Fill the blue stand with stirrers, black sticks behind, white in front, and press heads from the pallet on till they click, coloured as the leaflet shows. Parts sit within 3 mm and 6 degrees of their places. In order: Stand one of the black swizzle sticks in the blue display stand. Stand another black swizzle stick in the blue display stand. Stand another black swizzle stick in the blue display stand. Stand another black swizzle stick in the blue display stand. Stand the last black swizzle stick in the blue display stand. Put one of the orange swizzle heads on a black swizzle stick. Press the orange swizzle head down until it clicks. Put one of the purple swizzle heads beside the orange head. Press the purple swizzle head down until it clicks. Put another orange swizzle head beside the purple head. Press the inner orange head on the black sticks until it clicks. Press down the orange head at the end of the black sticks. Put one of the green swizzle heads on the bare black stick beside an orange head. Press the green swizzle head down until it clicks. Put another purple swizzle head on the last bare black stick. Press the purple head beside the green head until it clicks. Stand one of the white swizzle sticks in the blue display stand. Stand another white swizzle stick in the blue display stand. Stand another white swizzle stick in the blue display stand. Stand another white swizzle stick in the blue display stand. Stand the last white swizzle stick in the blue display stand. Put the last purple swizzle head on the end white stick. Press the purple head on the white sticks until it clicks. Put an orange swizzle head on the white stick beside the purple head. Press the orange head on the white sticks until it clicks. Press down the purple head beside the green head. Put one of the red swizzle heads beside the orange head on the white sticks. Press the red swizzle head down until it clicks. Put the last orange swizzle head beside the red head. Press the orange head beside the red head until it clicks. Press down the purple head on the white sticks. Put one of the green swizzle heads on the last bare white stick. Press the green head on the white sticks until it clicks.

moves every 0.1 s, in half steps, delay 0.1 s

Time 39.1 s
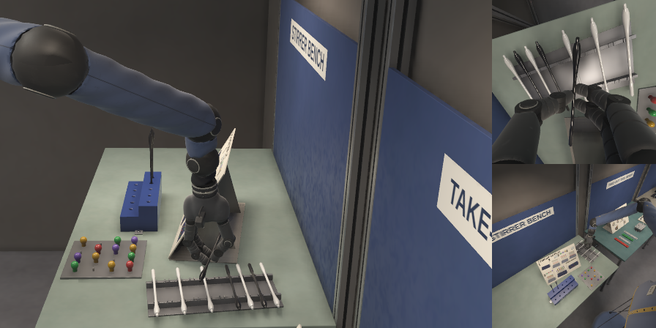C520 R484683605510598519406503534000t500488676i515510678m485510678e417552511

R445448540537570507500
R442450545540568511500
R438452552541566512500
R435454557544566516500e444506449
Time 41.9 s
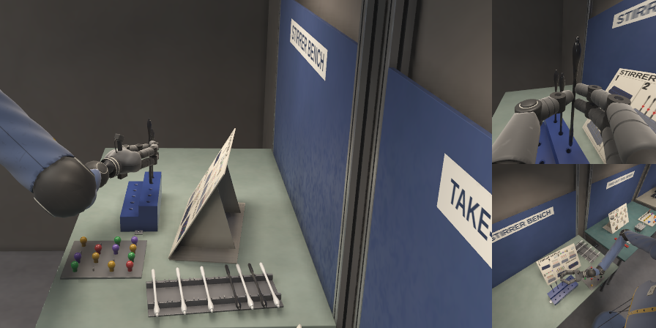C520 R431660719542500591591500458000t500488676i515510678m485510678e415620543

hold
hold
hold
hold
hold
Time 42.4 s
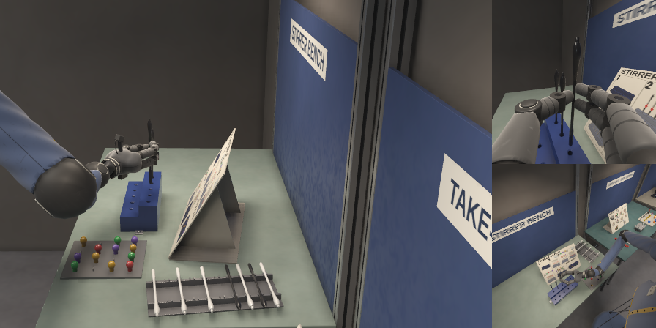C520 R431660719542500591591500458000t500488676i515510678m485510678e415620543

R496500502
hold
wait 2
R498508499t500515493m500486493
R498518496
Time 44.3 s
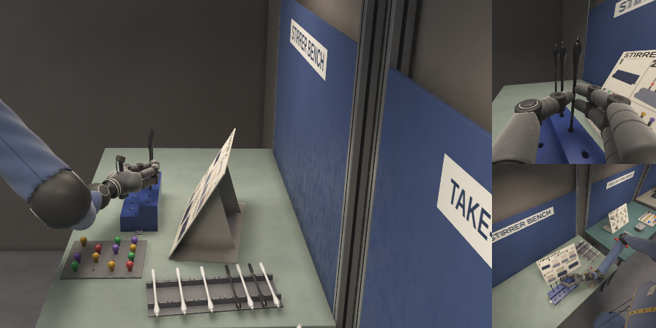C520 R431675719542500591591500458000t500488676i515510678m485510678e412627546

Rt500499500i500501500m500501500
Rt500498499i500503499m500503499
Rt500497499i500504499m500504499
Rt500495500i500506500m500506500
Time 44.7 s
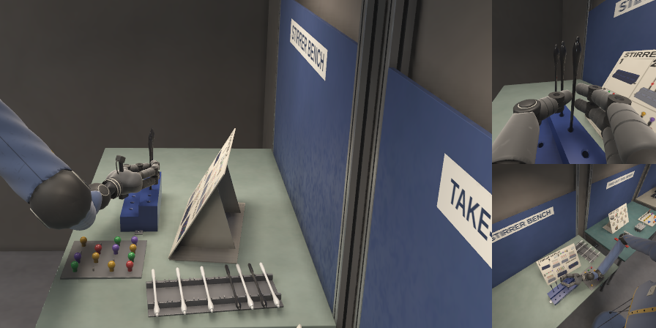C520 R431675719542500591591500458005t500485676i515513678m485513678e412627546

hold
Rt500498501
R492498491e502492492
R484498472e497486477
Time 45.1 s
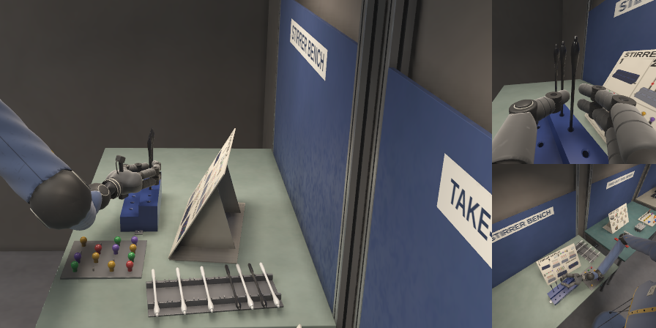C520 R431675719542500591591500458015t500481676i515518678m485518678e412627545

R481496448492500493500t500502500i500498500m500499500e493472452
R486494423479500481500t500507497i500494498m500494498e493450427
R493492411464496466500t500503499i500498499m500498499e500424415
R503490410452492454500t500507497i500494498m500494498e503406414
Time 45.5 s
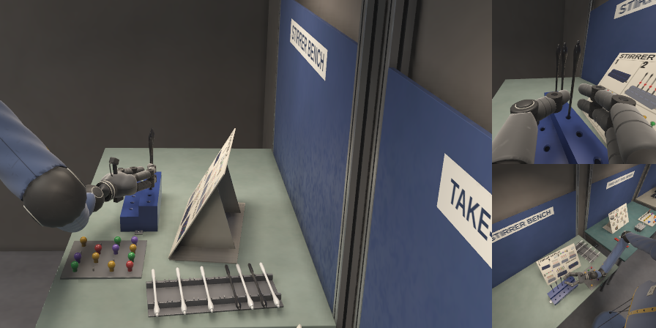C520 R428675706542505590590488459008t500485675i515515677m485515677e411618532

R515486414446488449500t500499501i500500501m500500501e505392415
R520486417442486448500t500504499i500496499m500496499e502390420
R526486418442482448500t500496502i500503501m500503501e497388425
R531486418444478449500i500502501m500502501e491390428
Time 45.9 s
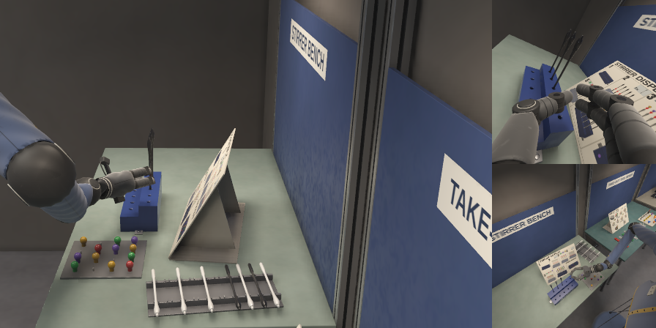C520 R431674688541525588580444479003t500487675i515512677m485512677e411597517

R535486414444474452500e482392430
R540486414443470454500e477398436
R545484413443468454500e474402441
R550486413444464457500
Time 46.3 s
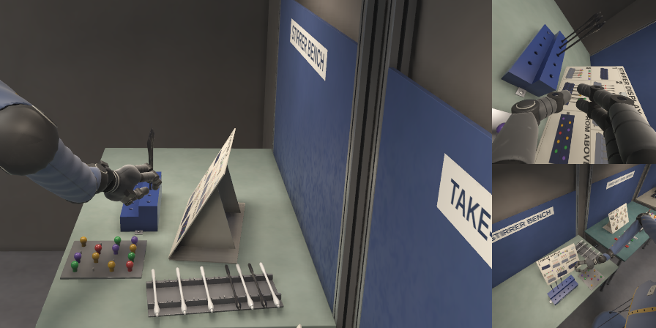C520 R439672669538545581555419519009t500483676i515515678m485515678e406576503

R553488415447460460500
R556488414447458460500
R559490416447456463500
R560492419448454466500e492450486
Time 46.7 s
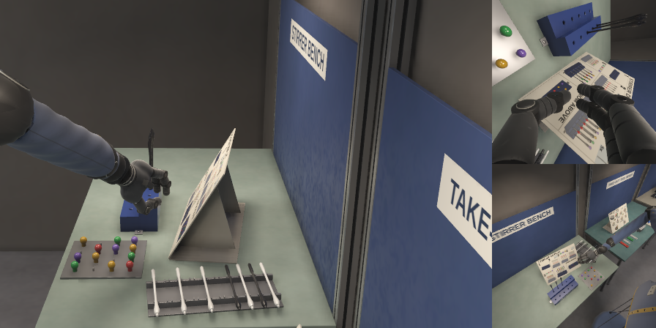C520 R450671651533563571519422560009t500483676i515515678m485515678e401563495

R564494421450450467500e500454496
R566498425451446469500e510460503
R567502428451444472500e521468516
R568504430452444475500e528470523
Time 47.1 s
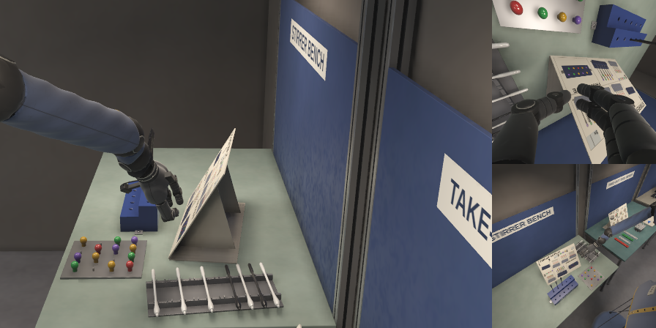C520 R463671634526578557476448582009t500483676i515515678m485515678e402555495

R566506434453442478500
R565510438455438479500
R565516443457436482500
R565520447457434487500
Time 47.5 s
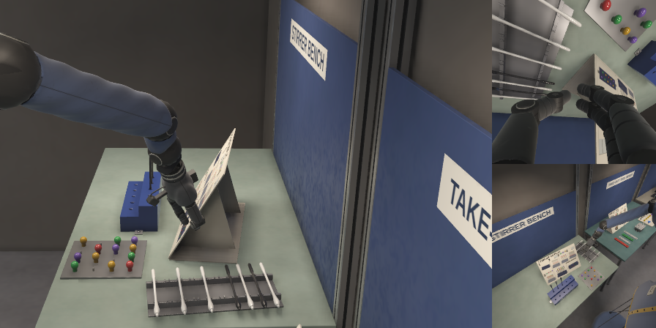C520 R476674619518589541435480573009t500483676i515515678m485515678e409551502

R562524452458432490500e567470573
R559530458461432492500e568474583
R556534463464430495500e571476594
R552540465463430500500e571488601
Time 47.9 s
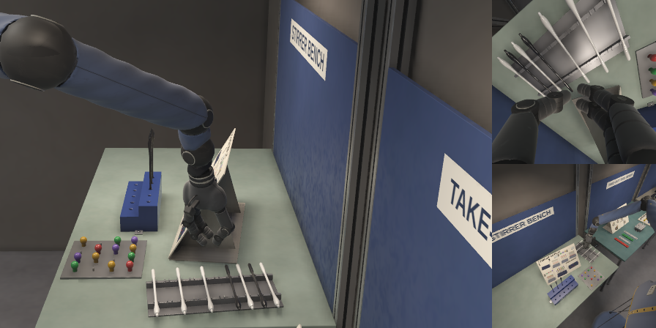C520 R489681608509597523407501536009t500483676i515515678m485515678e422545517

R551546471467434502500e564516597
R543558476471440502500
R533562482479454504500
R519554490487472502500
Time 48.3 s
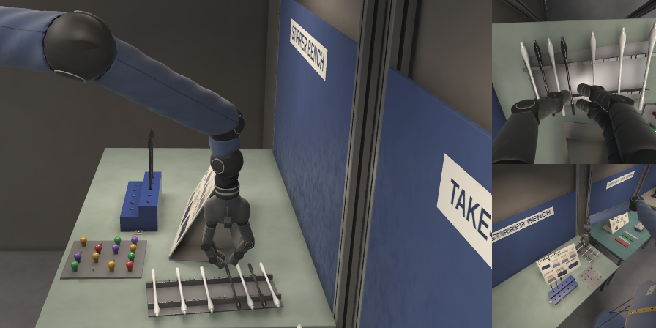C520 R498693602501600504400502490009t500483676i515515678m485515678e433549535

R508538498493488500500
R500516500497496498500
hold
hold
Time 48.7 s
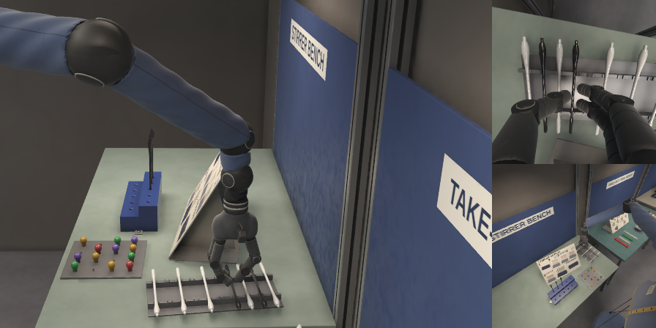C520 R501700600500600500402500481009t500483676i515515678m485515678e435551539

hold
hold
hold
R497494501
R498494499
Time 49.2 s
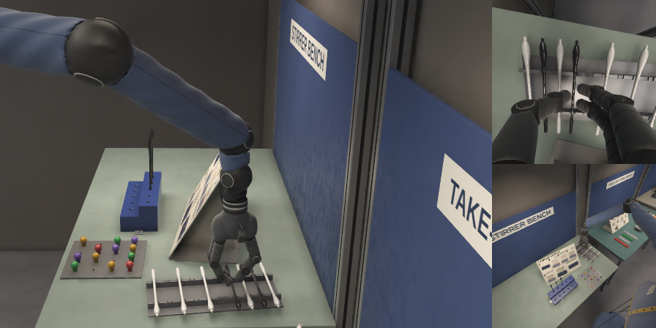C520 R501700601500600500402500482009t500483676i515515678m485515678e435551539

hold
hold
hold
R499512502
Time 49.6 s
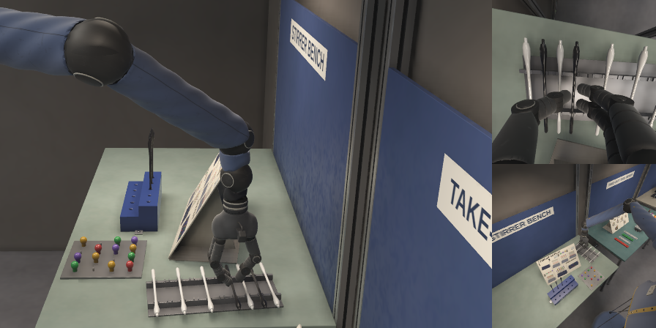C520 R501699600500600500402500482009t500483676i515515678m485515678e435551539

R499526502
R497530501
R496524502
R496514502
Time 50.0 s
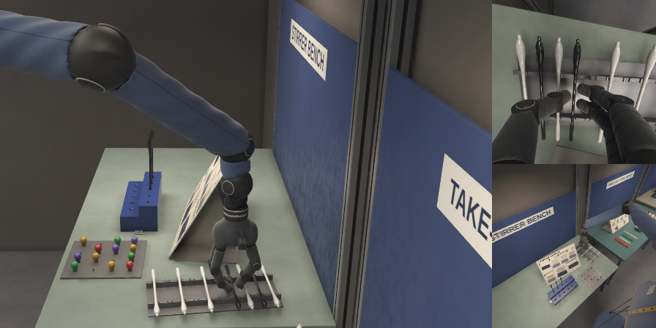C520 R501706600500600500402500482009t500483676i515515678m485515678e436555541

R497506501
R497500501
Rt500503500i500496500m500496500
Rt500504500i500495500m500495500
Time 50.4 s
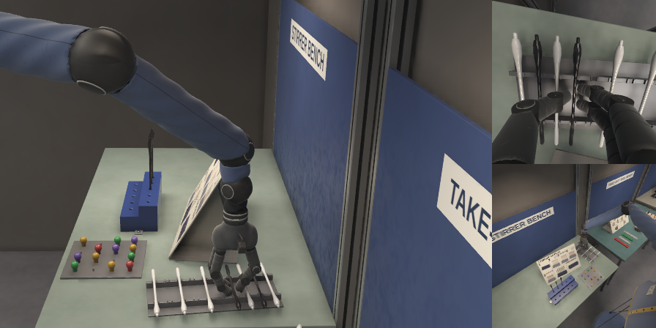C520 R501707600500600500402500482008t500484676i515514678m485514678e436555541

Rt500504500i500495500m500495500
Rt500504500i500500499m500500499
Rt500503499i500497499m500497499
Rt500509495i500491496m500492496
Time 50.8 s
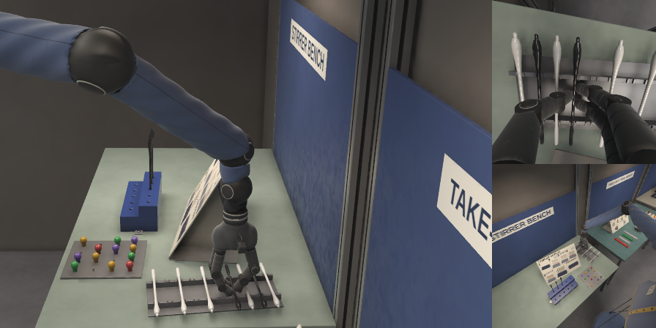C520 R501707600500600500402500482003t500487677i515513678m485513678e436555541

Rt500514492i500486494m500486494
Rt500515493i500486494m500486494
R497492501
R497474501
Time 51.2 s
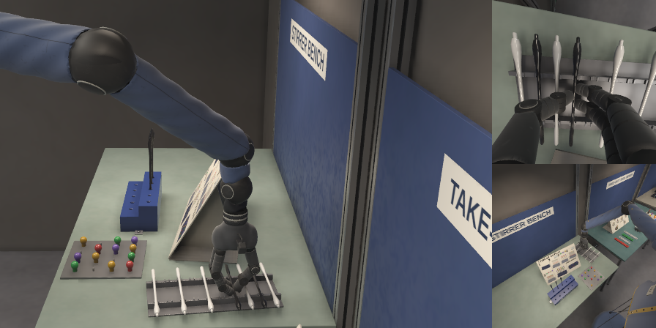C520 R501707600500600500402500482000t500488675i515511678m485511677e436555541

R495452501500504500500
R483432506506520497500
R471418511515538495500e465476429
R461416512524556495500e450484407
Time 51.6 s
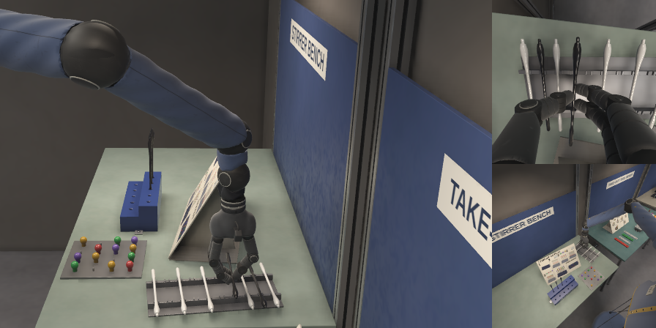C520 R498695601503600505400503496000t500488676i515511678m485511677e431550531

R455424518530566496500e439498401
R450436522532570500500e435510405
R449440529535570504500e433516411
R446444534537570507500e434518418
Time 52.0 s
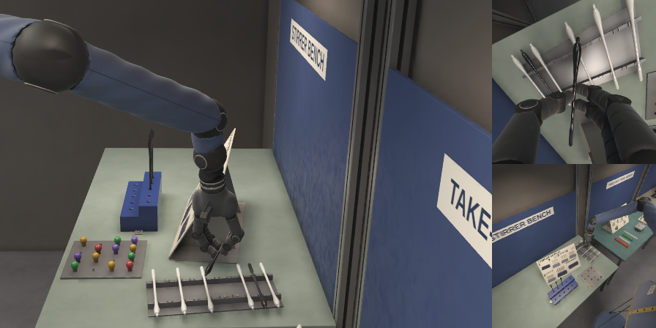C520 R489680607511597523410500544000t500488676i515511678m485511677e417550511

R443446539539568508500e433516425
R439448546541566512500e435516433
R435452548542564515500e436514438
R435456553545564519500e439514445
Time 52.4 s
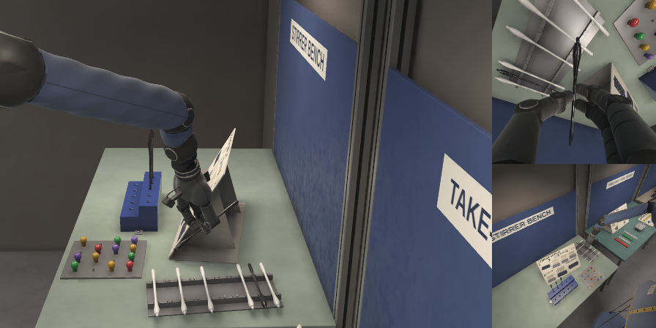C520 R477670616520589541442477578000t500488676i515511678m485511677e404552497

R434460559545560521500
R434462563546558524500
R432468567547556527500
R432470571549554531500
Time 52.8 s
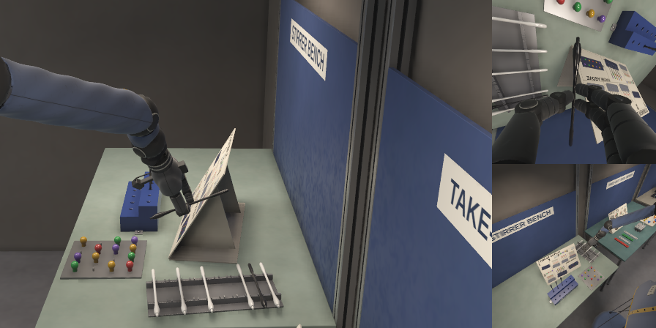C520 R464662629528577557484445582000t500488676i515511678m485511677e395555489

R432474574551550532500
R436480576552548534500
R436482579553544537500e501520503
R439486583554542538500
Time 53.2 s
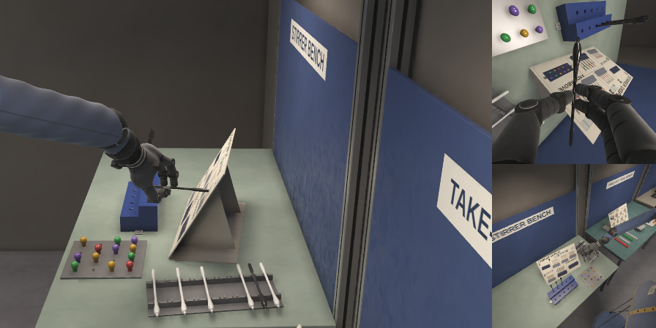C520 R451657645533562571527421556000t500488676i515511678m485511677e393560488

R442488585553540540500
R441494586554536542500
R446496587556532543500
R450500587557530546500
